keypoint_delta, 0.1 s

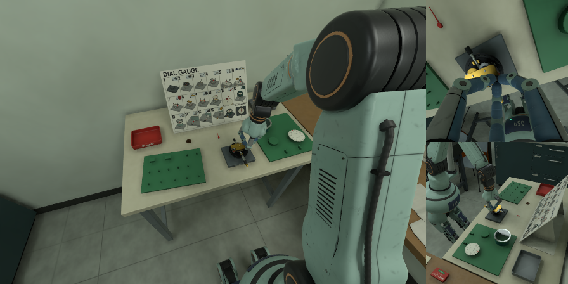R 147 563 461, -9 100 0, 77 7 -64, 5, tips 0 -11 146, 9 5 145, -9 5 145. Base. Head -17 50. Camera 649, 0 77 64, 100 0 0

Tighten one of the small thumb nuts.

R500498501482498489518501509t500494501i505503502m494503501 B500500500
